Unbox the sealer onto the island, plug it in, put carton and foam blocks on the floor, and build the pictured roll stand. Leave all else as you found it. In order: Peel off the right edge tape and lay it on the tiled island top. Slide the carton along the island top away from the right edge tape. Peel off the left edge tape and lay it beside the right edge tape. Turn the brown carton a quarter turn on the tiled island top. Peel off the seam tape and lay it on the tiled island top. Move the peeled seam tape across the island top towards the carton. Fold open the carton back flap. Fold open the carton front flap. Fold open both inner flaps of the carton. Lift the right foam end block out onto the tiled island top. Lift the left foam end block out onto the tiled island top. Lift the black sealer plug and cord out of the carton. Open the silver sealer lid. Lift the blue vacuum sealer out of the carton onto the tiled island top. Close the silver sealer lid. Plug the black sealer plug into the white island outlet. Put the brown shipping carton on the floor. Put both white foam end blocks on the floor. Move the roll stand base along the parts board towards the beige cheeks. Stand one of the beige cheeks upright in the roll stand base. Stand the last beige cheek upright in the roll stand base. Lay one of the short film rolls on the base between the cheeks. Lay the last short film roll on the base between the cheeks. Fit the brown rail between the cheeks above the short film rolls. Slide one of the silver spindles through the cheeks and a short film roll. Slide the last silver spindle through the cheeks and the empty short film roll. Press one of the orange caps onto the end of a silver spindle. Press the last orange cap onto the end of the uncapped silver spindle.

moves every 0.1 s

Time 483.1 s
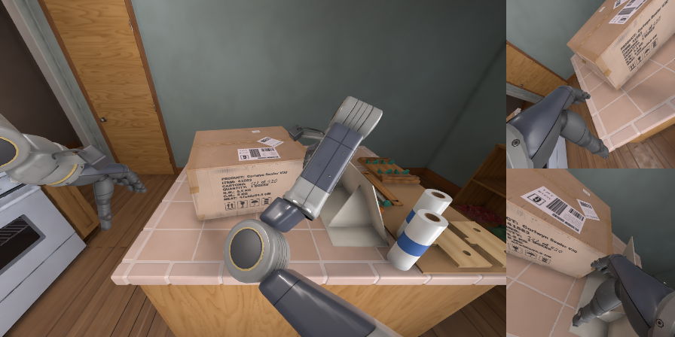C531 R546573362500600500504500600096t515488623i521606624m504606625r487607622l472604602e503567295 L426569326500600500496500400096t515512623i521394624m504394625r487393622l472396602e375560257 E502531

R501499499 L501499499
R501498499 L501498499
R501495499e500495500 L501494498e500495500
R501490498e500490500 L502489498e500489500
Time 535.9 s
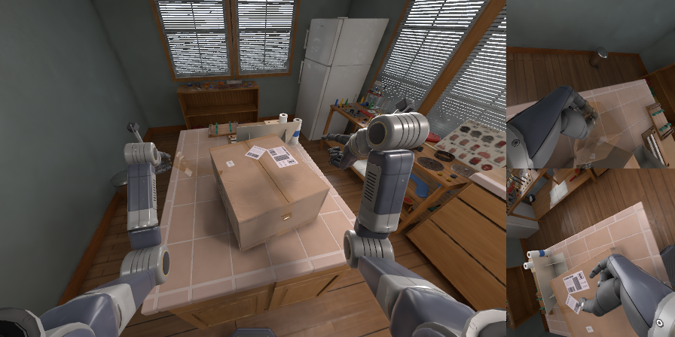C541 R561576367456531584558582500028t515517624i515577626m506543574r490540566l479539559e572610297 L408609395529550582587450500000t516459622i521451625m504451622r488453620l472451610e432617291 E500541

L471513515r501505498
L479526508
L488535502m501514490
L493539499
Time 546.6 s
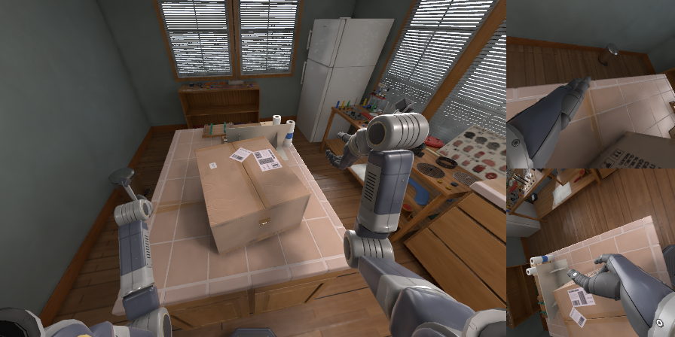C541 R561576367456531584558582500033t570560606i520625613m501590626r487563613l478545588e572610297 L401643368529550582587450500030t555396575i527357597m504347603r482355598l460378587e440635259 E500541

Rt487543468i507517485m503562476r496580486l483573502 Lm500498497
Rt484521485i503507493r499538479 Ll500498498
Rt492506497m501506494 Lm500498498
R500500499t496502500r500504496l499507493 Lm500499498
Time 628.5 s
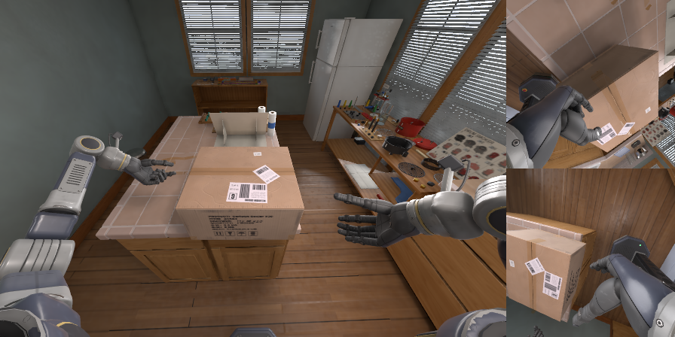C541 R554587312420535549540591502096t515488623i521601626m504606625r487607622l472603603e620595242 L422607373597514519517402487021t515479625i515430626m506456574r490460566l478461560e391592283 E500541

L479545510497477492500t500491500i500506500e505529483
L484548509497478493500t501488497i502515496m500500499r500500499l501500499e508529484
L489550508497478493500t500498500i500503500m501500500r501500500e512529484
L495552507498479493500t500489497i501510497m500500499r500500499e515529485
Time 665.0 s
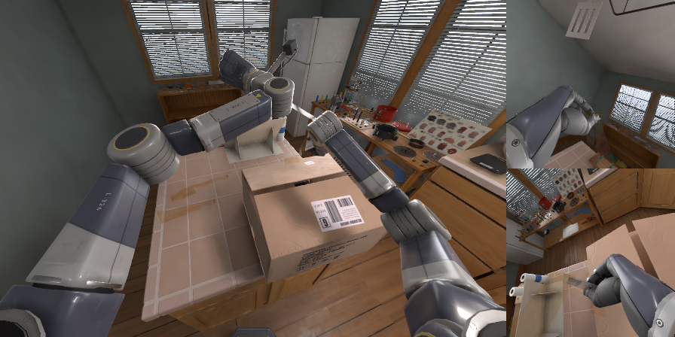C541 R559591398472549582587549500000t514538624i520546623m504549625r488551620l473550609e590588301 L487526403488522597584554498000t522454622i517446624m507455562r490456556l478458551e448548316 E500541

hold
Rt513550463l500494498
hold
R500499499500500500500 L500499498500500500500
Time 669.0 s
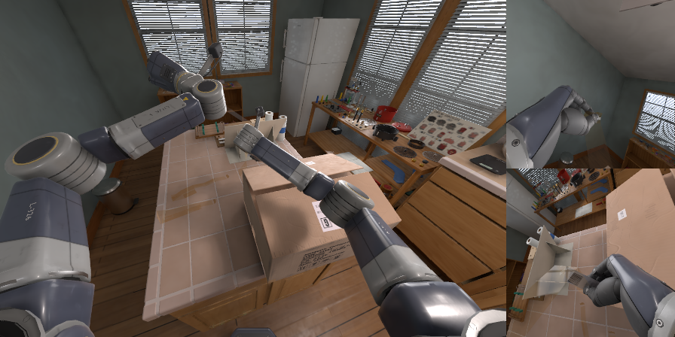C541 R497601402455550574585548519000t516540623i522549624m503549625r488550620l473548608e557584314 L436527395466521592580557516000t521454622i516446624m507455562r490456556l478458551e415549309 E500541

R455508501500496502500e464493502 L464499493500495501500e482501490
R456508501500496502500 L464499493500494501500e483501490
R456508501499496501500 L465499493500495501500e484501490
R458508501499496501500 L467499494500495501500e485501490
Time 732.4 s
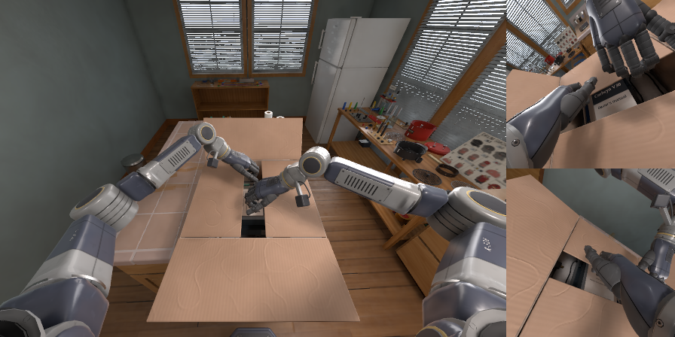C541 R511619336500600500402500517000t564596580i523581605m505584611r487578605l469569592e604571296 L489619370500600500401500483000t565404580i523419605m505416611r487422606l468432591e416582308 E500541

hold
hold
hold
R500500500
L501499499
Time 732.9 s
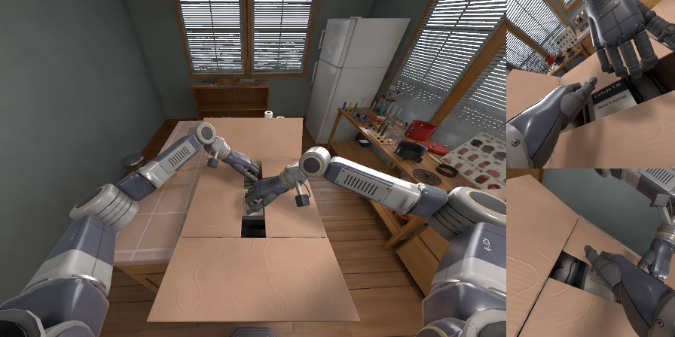C541 R511619336500600500402500518000t564596580i523581605m505584611r487578605l469569592e604572296 L489619370500600500402500483000t565404580i523419605m505416611r487422606l468432591e416582308 E500541

hold
L500499498
hold
R500501498 L499501498
R500507498 L499507499
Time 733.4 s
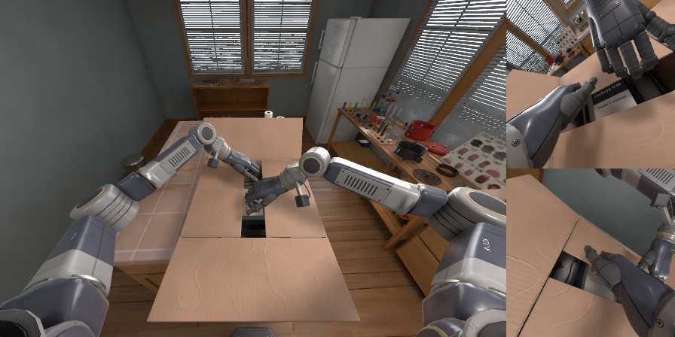C541 R511619336500600500402500518000t564596580i523581605m505584611r487578605l469569592e604572296 L489619370500600500402500483000t565404580i523419605m505416611r487422606l468432591e416582308 E500541

R500514499 L500514499
R500522499 L501521498
R500527499 L500526498
R500528499e497513499 L500529499
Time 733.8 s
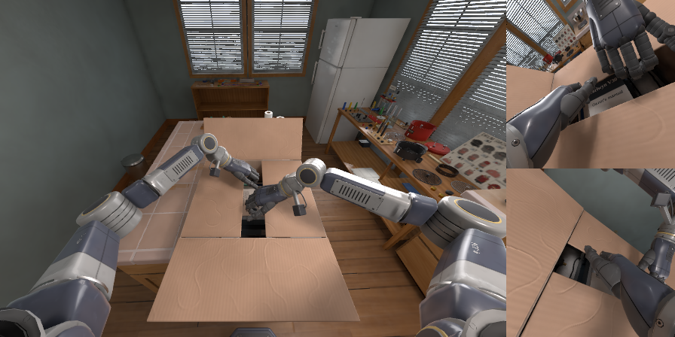C541 R511629336500600499402500518000t564596580i523581605m505584611r487578605l469569592e603577295 L489628370500600500402500483000t565404580i523419605m505416611r487422606l468432591e417587307 E500541

R501527499e499511498 L498528499
R507520498501502500500 L492520498500498500500
R514512497501504500500 L485511497500496500500
R519504496500505500500 L479504497500494500500l500501501
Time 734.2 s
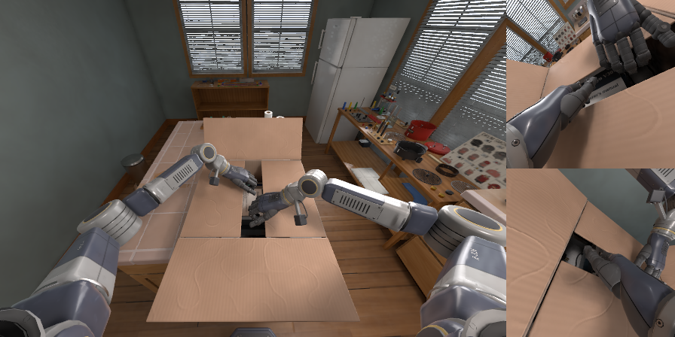C541 R514638335500600500402500520000t564596580i523581605m505584611r487578605l469573592e605581292 L486637369500600501402500481000t565404580i523419605m505416611r487422606l469425591e416591304 E500541

R523497498500506500500l499495499 L474498498500493500500e483500491
R518475499500505502500 L472479499499494499500l499511499e482491493
R519458501500504502500l498491499 L471459500499494497500l499517498e482486495
R523451501501505503500l498489498 L469450499500493496500l499523497e479484494
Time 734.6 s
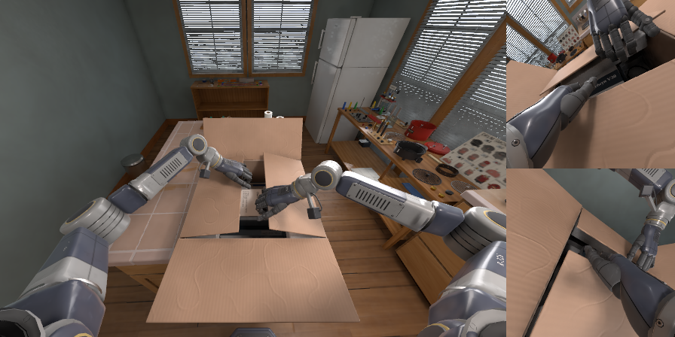C541 R520625335498600501402498521000t564596579i523581605m505584611r487578605l469578591e610577288 L481624368503600502402503480000t565404580i523419605m505416611r487422606l470412593e411588303 E500541

R527452501501507505500l498487498 L465452496501492496500l499526496e476487490
R532456502500508507500l498487498 L458458492500491494500l499527495e472494482
R536462503501508508500l498488499 L452466487499490492500l498528494e469501475
R539468504502509509500l498489499 L446474483499490491500l498527495e467506469
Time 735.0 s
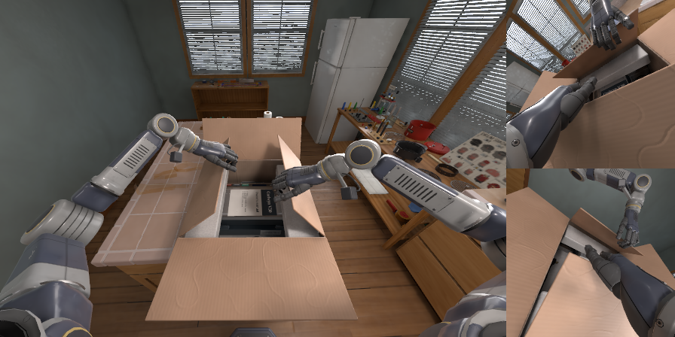C541 R532605336488599504404488527000t564596579i523581605m505584611r487578605l468567590e616572279 L468602366513599508404515475000t565404580i523419605m505416611r487422606l465421589e399582299 E500541

R541474505502509509500t500499502l498492499 L442483480498489492500l500526494e468511464
R544481505502510509500l498494499 L439494477497488492500l504523495e471516460
R547487506503511508500l498495499 L443495478499488489500l504512496e476520457
R551493504503510507500 L449492478501489492500t501501500l502503500e481516459
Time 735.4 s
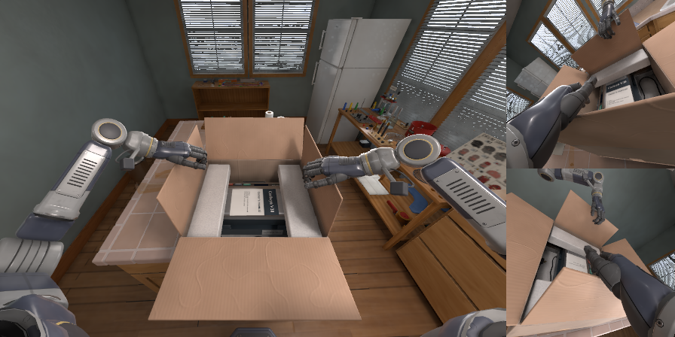C541 R554597338477597511411475538000t564596580i523581605m505584611r487578605l467561590e625577263 L446597357524596512412527462000t565404580i523419605m505416611r487422606l467445584e390588281 E500541

R553498502503510507500 L454496476501490494500t500501500l501500500e486517459
R553504500502510505500l499502501 L455503476501491496500l501500502e490516461
R550511500501509503500t500500499 L455511478501491498500l501497503e494515464
R544519502500508500500l500503501 L455520480499492500500l501497504e497513468
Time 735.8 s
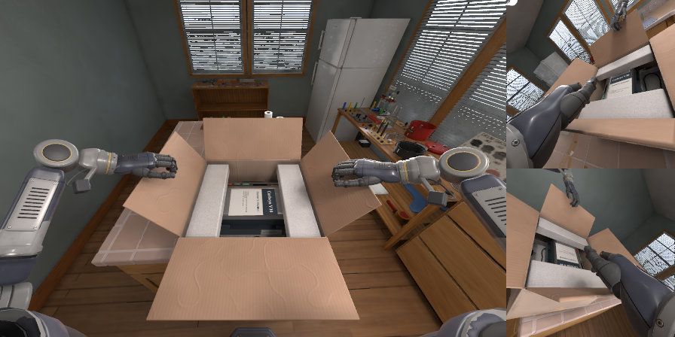C541 R575600340472595517420468550000t564596580i523581605m505584611r487578605l466563591e623583250 L425600348527595517419532450000t564405580i523419605m505416611r487422606l468443587e383596264 E500541

R539526503498507497500l500503500 L457527483497493502500t500499500l502493504e499511473
R536532502497507495500l501504500 L461533485497493504500l502493503e501511476
R533537501497507495500l501504500 L466537487497493504500l502495502
R524543500497506495500l501503500e496512495 L477542490496494505500l502496502
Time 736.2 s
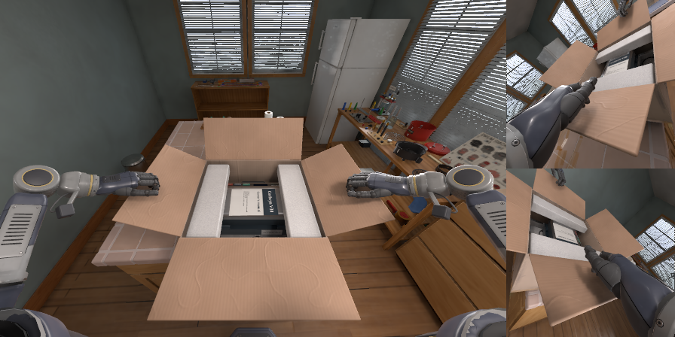C541 R591616341480597515424475559000t564596579i523581605m505584611r487578605l468568591e623587245 L409616342521597516424526441000t565404580i523419605m505416611r487422606l470436591e384602252 E500541

R515548499496505495500l501502500e496511497 L487547493496495505500l501495501
R508551499496504495500e494514498 L494550496496496505500l499495500
R502548498497503496500e493516499 L498549498496497505500l498498499
R496529497498503497500l500499500 L502530497498498503500l498500499
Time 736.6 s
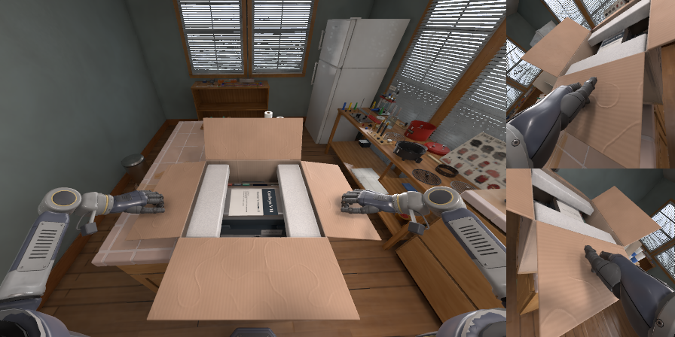C541 R594637340487599511426483565000t564595579i523581605m505584611r487578605l468569591e620594244 L406637340513599510426517435000t564404580i523419605m505416611r487422606l470431591e389609247 E500541

R493506495500502499500 L506506495501498500500
R489478493503501502500 L511479493503499498500l499500500
R486458491505500505500e504492490 L514458491504499496500
R485450491505500506500 L515449491505500494500e492491497
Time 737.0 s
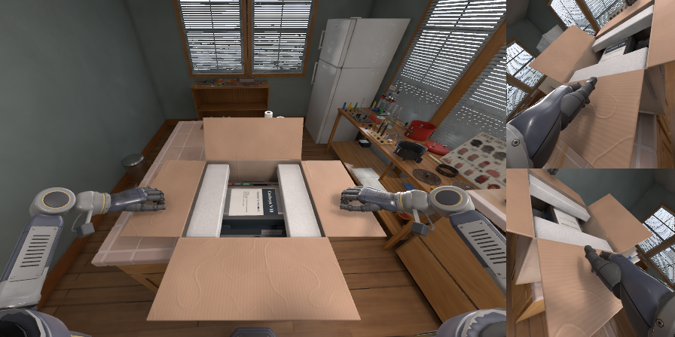C541 R589628338484598515427478565000t564595579i523581605m505584611r487578605l468568591e621593240 L410628338516598515428521435000t564404580i523419605m505416611r487422606l468432591e390610244 E500541

R485451492504500505500 L514451492505500494500
R487460494503500504500 L512460494503500496500
R491471495503500504500 L509471496502500497500
R495484497 L505484497
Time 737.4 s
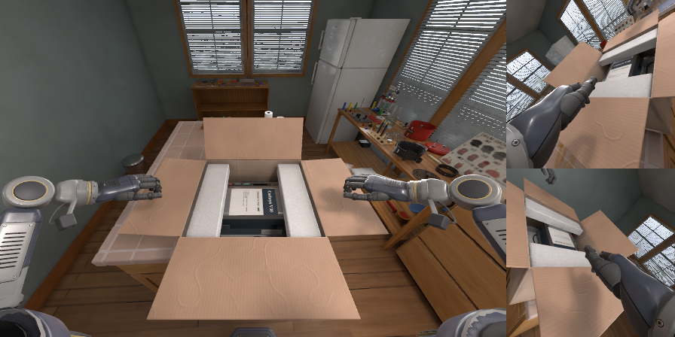C541 R584610336478595520429470564000t564595579i523581605m505584611r487578605l468568591e622590238 L416610336522595520429530436000t564404580i523419605m505416611r487422606l468432591e387607245 E500541

L501495498501500499500
hold
hold
Lt500501500
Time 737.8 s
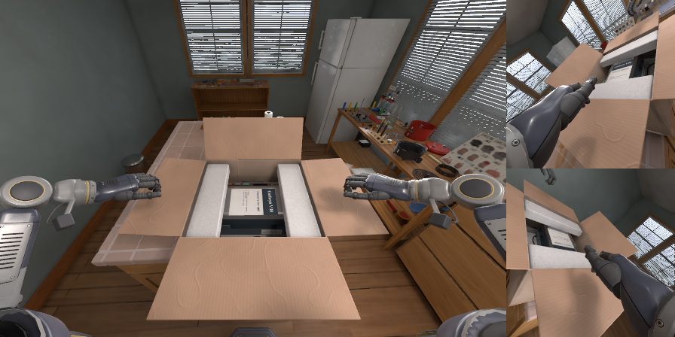C541 R583609336477595521429469564000t564596579i523581605m505584611r487578605l468568591e622590237 L416609336523595521430531436000t564404580i523419605m505416611r487422606l468432591e387607244 E500541

Lt507510506i499498506m500499501
Lt512537524i499490516m500495505r500497504l500498503
Lt495567539i498481518m500488510r500487511l502489511
Lt457586537i498480510m499483511r500478514l503474513
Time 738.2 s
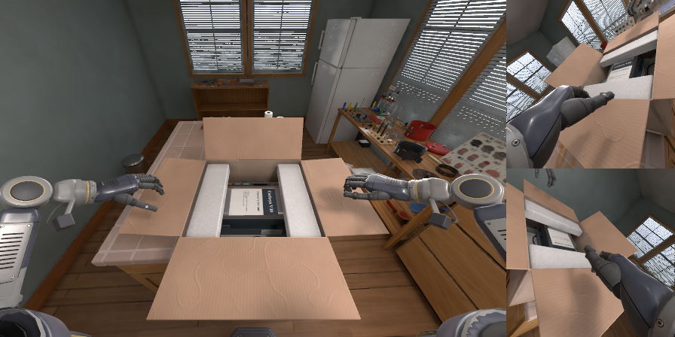C541 R583609336477595521429469564000t564596579i523581605m505584611r487578605l468568591e622590237 L416609336523595521430531436037t570455613i522402624m505406620r487412615l469423600e387607244 E500541

Lt443571519i499489503m499485508r501481509l503470506
Lt460542502i500496500r501486504l502479499
Lm500497501r500493501
Lt492506498
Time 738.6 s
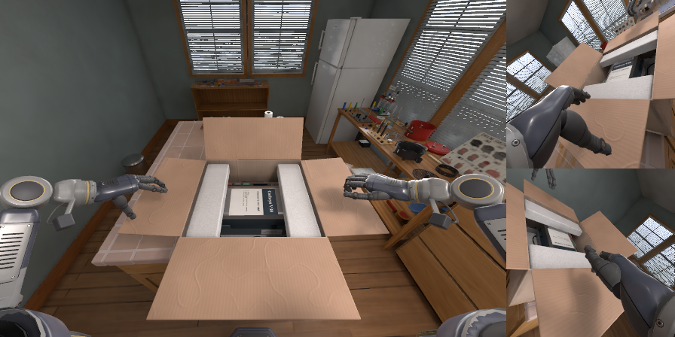C541 R583609336477595521429469564000t564596579i523581605m505584611r487578605l468568591e622590238 L416609336523595521430531436096t520511623i521394624m504394626r488393622l471396602e387607244 E500541

R500499499
Rt507491506i500502506m500501501r500501501
Rt512463524i499510515m500505505r500504505l500502503
Rt495433540i498519518m500512510r500513512l502511511
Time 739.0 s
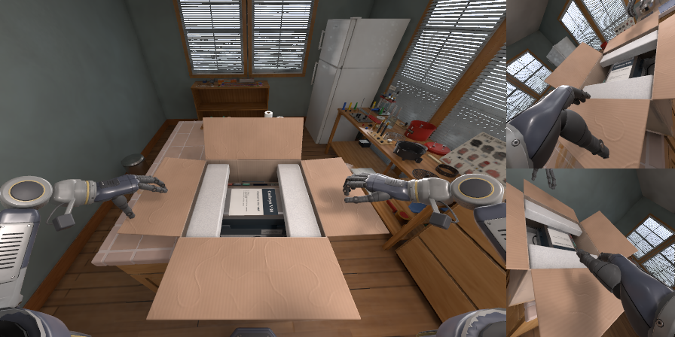C541 R583609336477595521429469564000t572583589i523585614m505586614r487580607l468569592e622590238 L416609336523595521430531436096t515513623i521394624m504394626r487393622l472396602e387607244 E500541

Rt457414537i498520511m500517511r500521513l503526513
Rt446433521m499515508r501518509l503530507
Rt460458502i500504499r501514504l502522499
Ri500501500m500503501l501508498
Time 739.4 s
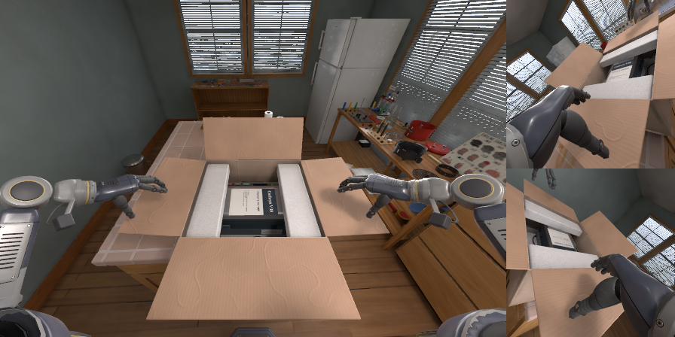C541 R583609336477595521429469564095t525495625i521605624m504606625r488604621l471603603e622590238 L416609336523595521430531436096t515513623i521394624m504394626r487393622l472396602e387607244 E500541

Rt490492498r500503500l501502499
hold
hold
R492496499499496496500t499509501i500492501m500492500r500492500l500494503 L509496499499505504500t500492501i500508501m500508499r500509500l500506503
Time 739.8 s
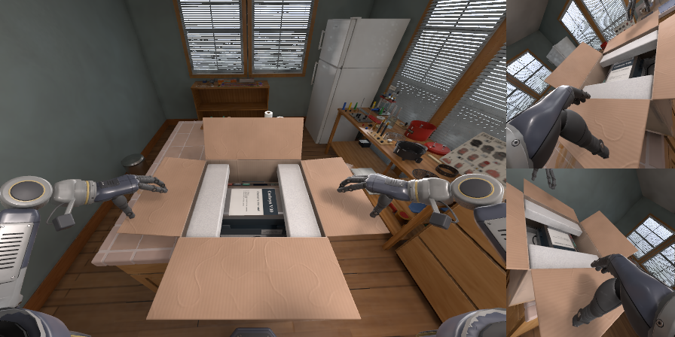C541 R583609336478595520429470563096t515488623i521605624m504606625r488606622l472604602e622590238 L417609336522595520429530437096t515512623i521395624m504394626r487393622l472396602e387607245 E500541

R484493500497491492500i500488501m500488500r500488500l500491505e508479519 L518493500497510508500t500492502i500507502m500501500r500506500l500504502
R477490502495487488500t500508501i500494501r500495500e509470531 L526490502495513512500t500473504i499514503m500509500r500508500l500505503
R471489502494484485500t500504500i500497500r500496500l500499500e507465539 L532489502494516514500t500494500i500504500m500505500l500501501
R469488502494482484500t500510501i500495501m500499500l500499500e503463543 L535488502494517515500t500501499i500500499r500504500l500504502
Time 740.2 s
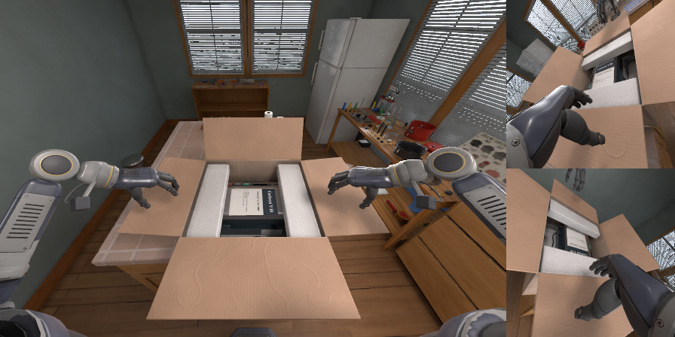C541 R574605337491599511414487550082t515498624i521596626m504595625r488597622l472596607e625578250 L427605336509599511414513450073t515493627i521408627m504403625r487403622l472401605e382596256 E500541

R469487501494482485500t500501500i500498500e497464546 L536487502494518516500i500497498m500503500r500502500l500502501
R468487501494482485500e491466548 L536487501494518516500t500492500i500503500m500505500l500502501
R468487500495482484500 L536487500494518516500t501469498i500515501m500510500r500501500
R469487500495482484500 L536488499494517515500t500495500i500504500m500502500e516461549
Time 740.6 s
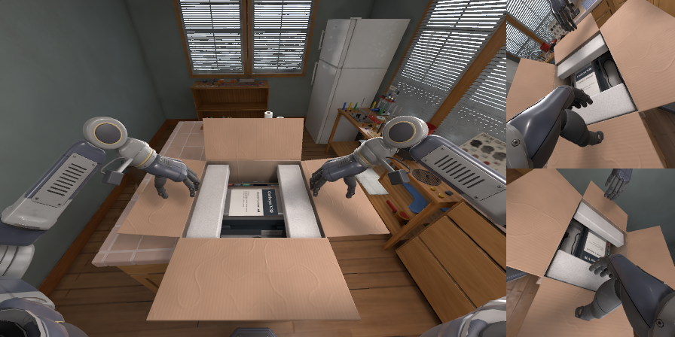C541 R561601337514599502404513524079t515500624i521594626m504594625r488595622l472596606e622563271 L442601337485599502404486476062t516487625i521411626m504409625r487405622l472404607e383580277 E500541

R470488500494483485500e475469545 L534489500494517514500t499514499i500495499m500497500
R475490500495486488500 L528490500496514512500m500495500
R481492499497490491500 L521492499497510509500
R490496498498495495500 L511495498498506505500
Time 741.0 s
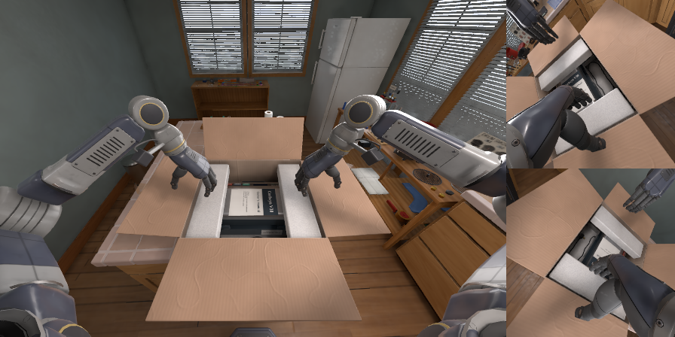C541 R550595337534594500406534500080t515499624i521594626m504594625r488595622l472596606e612551286 L455595337466594500406466499079t514500624i521406625m504406625r487405622l472404607e392567293 E500541

hold
R500499498
L500500498
hold
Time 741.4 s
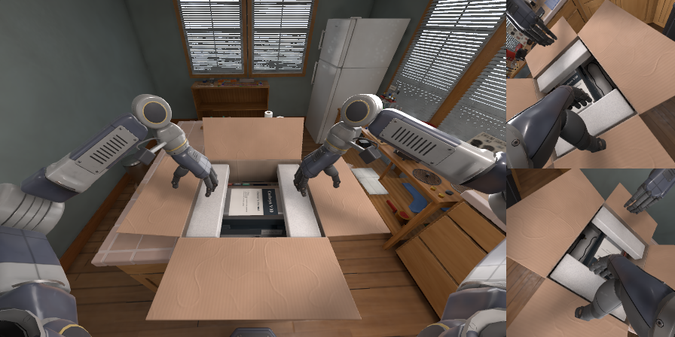C541 R550595337534594500406534500080t515499624i521594626m504594625r488595622l472596606e611550288 L455595337466594500406466500080t514501624i521406625m504406625r487405622l472404607e393566295 E500541

hold
hold
hold
L508507495500500506500
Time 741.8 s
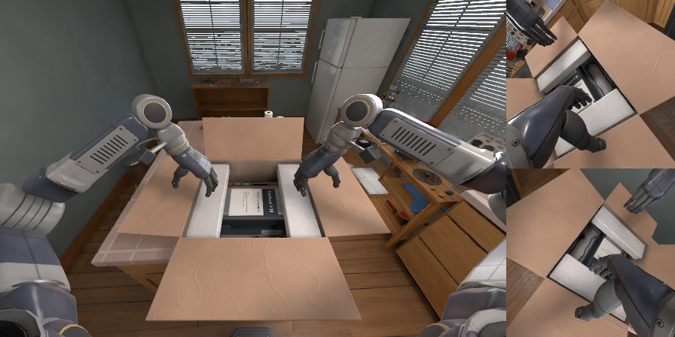C541 R550595337534594500406534500080t515499624i521594626m504594625r488595622l472596606e611551288 L455596337465594500406465500080t514501624i521406625m504406625r487405622l472404607e393566294 E500541

L518516491500500513500
L529523487500500519500
L535529485500500523500
R501500499 L537532485500500525500e551481533
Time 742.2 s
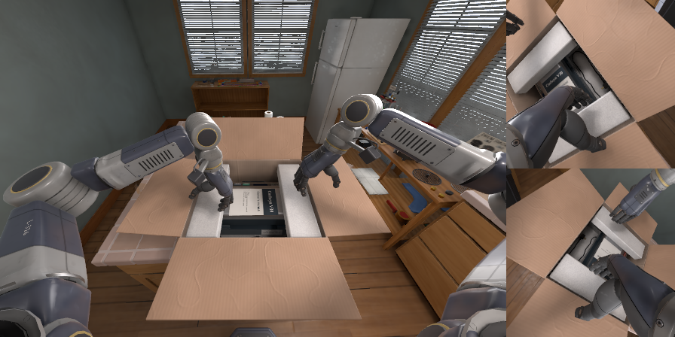C541 R550595337534594500406534500080t515499624i521594626m504594625r488595622l472596606e611551288 L467607331438578499422438501080t514501624i521406625m504406625r487405622l472404607e405562305 E500541

L535532485500500524500e558480530
L529533486501500521500e558495524
L522535488501500518500e552508517
Re499501501 L513534492500500514500e540514510
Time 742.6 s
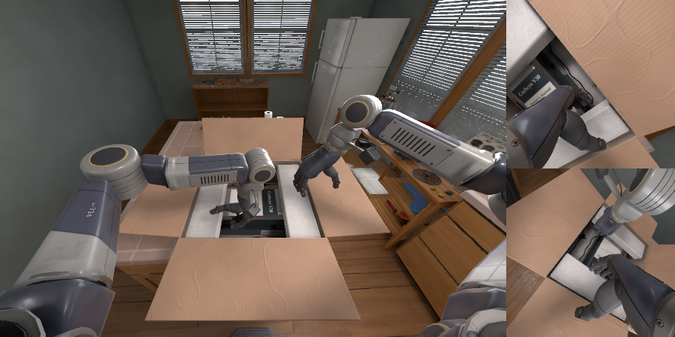C541 R550596337534594500406534500080t515499624i521594626m504594625r488595622l472596606e610550288 L478621326416554500446416500080t514501624i521406625m504406625r487405622l472404607e429559316 E500541

L506532495500500510500e529515506
L503531497500501508500
L502530497500501508500
L498528497500500507500
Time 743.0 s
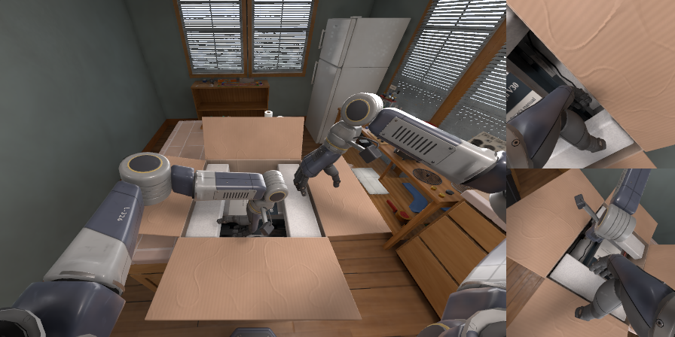C541 R550595337534594500406534500080t515499624i521594626m504594625r488595622l472596606e611550288 L479634326409541500459409500080t514501624i521406625m504406625r487405622l472404607e442566317 E500541

L493524497500500506500
L484514497
L476505498e483497499
L472500499e478496498
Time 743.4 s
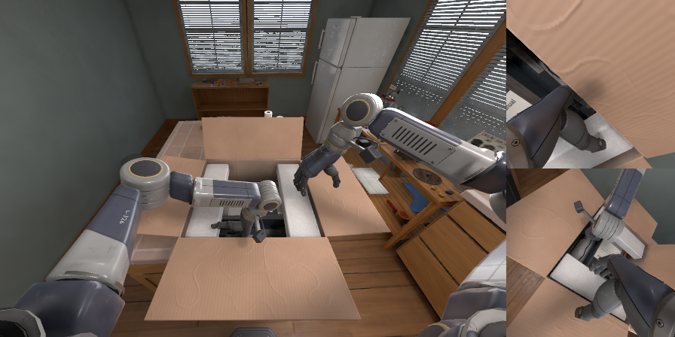C541 R550595337534594500406534500080t515499624i521594626m504594625r488595622l472596606e610550288 L471640325407537500463407500080t514501624i521406625m504406625r487405622l472404607e439569317 E500541

L473499499e477497497
L477499499
L482499499t501496500i500504500m500504500r500504500l501504501
L491499499t501488500i500512500m500512500r500511500l501511502
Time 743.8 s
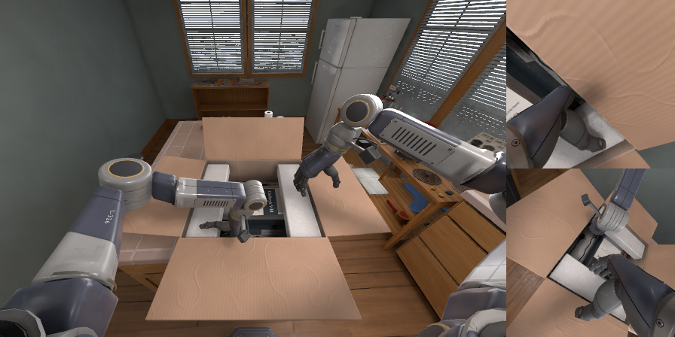C541 R550595337534594500406534500080t515499624i521594626m504594625r488595622l472596606e611550288 L463640325408538500462408500075t515498624i521409625m504409625r487408622l473408608e431568316 E500541

Lt500488500i500512500m500512500r500511500
L500500499t500489500i500512500m500512500r500512500l500513501
Lt500495500i500512500m500512500r500512500l500514500
L499500498t500503500i500512500m500512500r500512500l500499500
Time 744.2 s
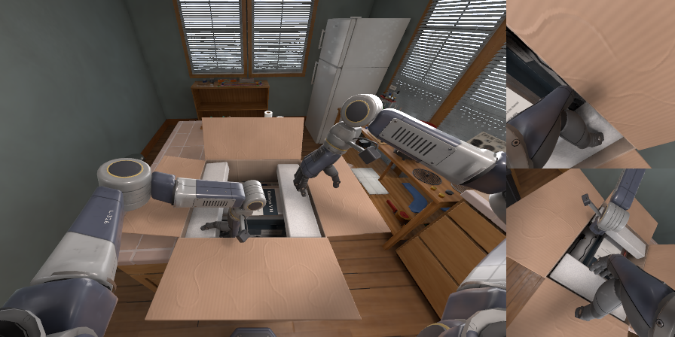C541 R550595337534594500406534500080t515499624i521594626m504594625r488595622l472596606e611550288 L463640325407538500462407501051t515490625i521424626m504425626r487424622l473422609e430568315 E500541

Lt500496500i500501500m500499500r500505500l500501500
Lt501482498i500503499m500498499l500501500
Lt502470495i500507498m500501498r500502499l500502500
Lt502470494i499512497m500506498r500505499l500502500
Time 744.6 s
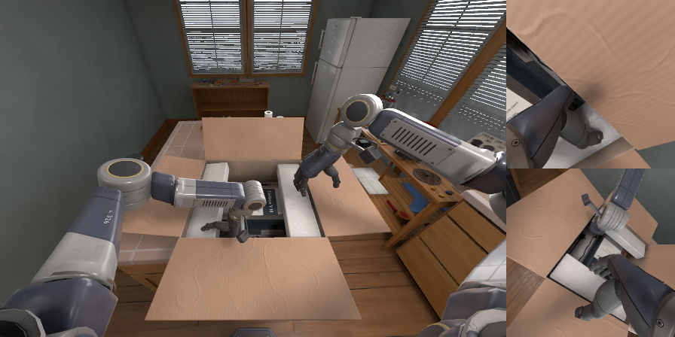C541 R550595337534594500406534500080t515499624i521594626m504594625r488595622l472596606e611550288 L463640325407538500462407501047t515486624i521424625m504424625r487424622l473421609e430568315 E500541

Lt502470494i499517497m500510498
Lm500511498l500503500
Li500517497r501505499l500503500
Lt502472493r501505499
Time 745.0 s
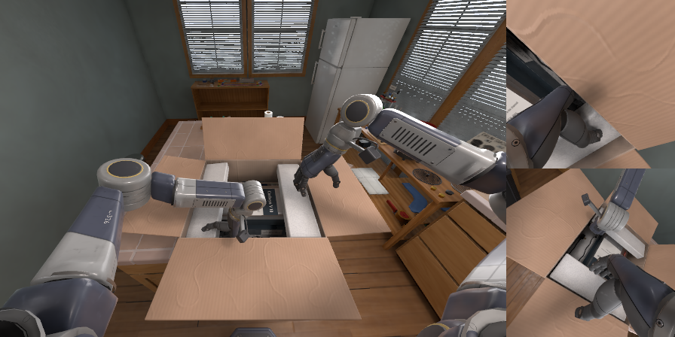C541 R550595337534594500406534500080t515499624i521594626m504594625r488595622l472596606e611550288 L463640325407538500462407501041t515483624i521427625m504427625r487427622l473424609e430568315 E500541

Ll500502500
hold
hold
Lt502475494r500504499l500502500
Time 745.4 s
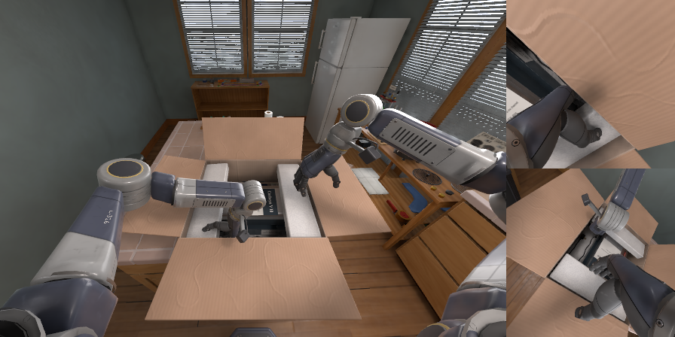C541 R550595337534594500406534500080t515499624i521594626m504594625r488595622l472596606e611550288 L463640325407538500462407501037t515481624i521429625m504429624r488428621l473425609e430568315 E500541

Lt502472493i499517496m500510498
hold
hold
hold
L499491499t502471492m501508498r500503500l500502500
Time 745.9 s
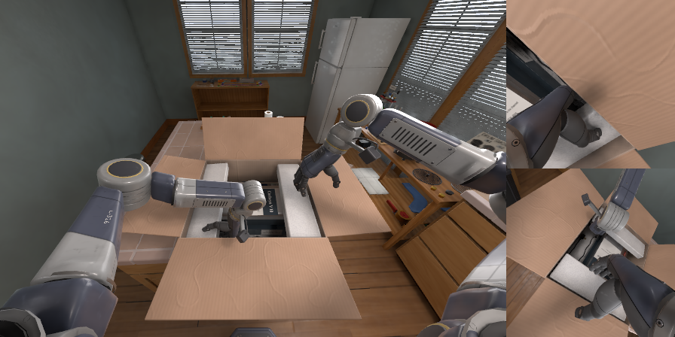C541 R550595337534594500406534500080t515499624i521594626m504594625r488595622l472596606e611550288 L463640325407538500462407501035t515481624i520431625m504431625r488430621l473426609e430568315 E500541

L500482499
L501474499e501481501
Re499499501 L501469499t503471492i500515496r500504499e504469501
L501466498501500501500e505467500
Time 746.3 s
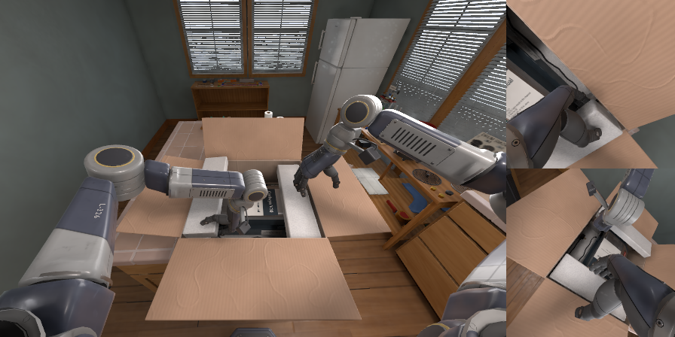C541 R550596337534594500406534500080t515499624i521594626m504594625r488595622l472596606e611550288 L463628325407538500462407500035t515481624i521431625m504431625r487430621l472427609e430559316 E500541

L501466498e504467498
L500465499500500498500e497469495
L498465500500500494500e487476492
L495464501500499487500e472480487
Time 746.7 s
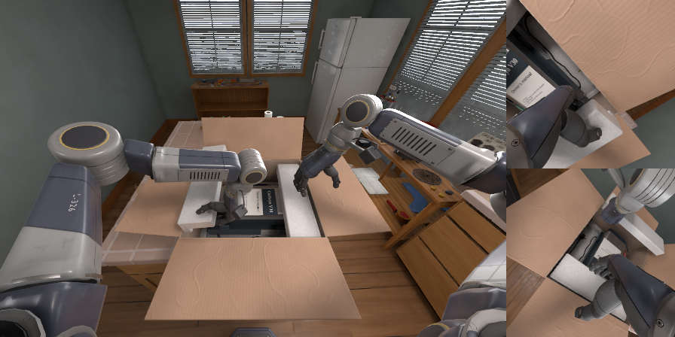C541 R550595337534594500406534500080t515499624i521594626m504594625r488595622l472596606e610550288 L463612325410544500456410500035t515481624i521431625m504431625r487430621l472427609e427546313 E500541

L491464501500499480500
L489468501500500477500
L488472502500500476500
L488476502500499476500
